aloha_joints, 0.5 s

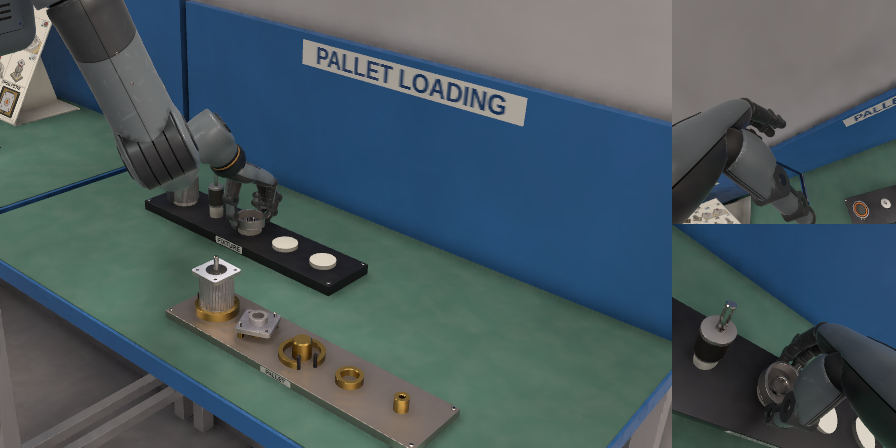R joints 7 24 -41 80 -14 -54 74, 532 -203 48, 0 0 -100, 94 -34 0, 49, tips 17 14 123, 27 79 124, 6 79 124, -13 40 59. L joints 110 41 -69 77 -101 88 -121, 577 -54 647, 0 0 -100, -100 0 0, 96, tips 17 13 122, 29 -106 123, 6 -107 125, -18 -107 121. Torso joints 892. Camera -696 -1005 769, 80 40 -45, 47 -88 5
[1.915, 0.716, -1.208, 1.336, -1.756, 1.536, -2.108, 1.00, 0.017, 0.013, 0.122, 0.029, -0.106, 0.123, 0.006, -0.107, 0.125, -0.018, -0.107, 0.121, 0.119, 0.426, -0.721, 1.398, -0.240, -0.936, 1.294, 0.51, 0.017, 0.014, 0.123, 0.027, 0.079, 0.124, 0.006, 0.079, 0.124, -0.013, 0.040, 0.059, 0.892]

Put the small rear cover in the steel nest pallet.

[1.915, 0.717, -1.208, 1.337, -1.756, 1.536, -2.108, 1.00, 0.017, 0.013, 0.122, 0.029, -0.106, 0.123, 0.006, -0.107, 0.125, -0.018, -0.107, 0.121, 0.116, 0.433, -0.716, 1.420, -0.231, -0.950, 1.283, 0.35, 0.018, 0.028, 0.122, 0.026, 0.074, 0.124, 0.006, 0.071, 0.123, -0.013, 0.041, 0.057, 0.892]
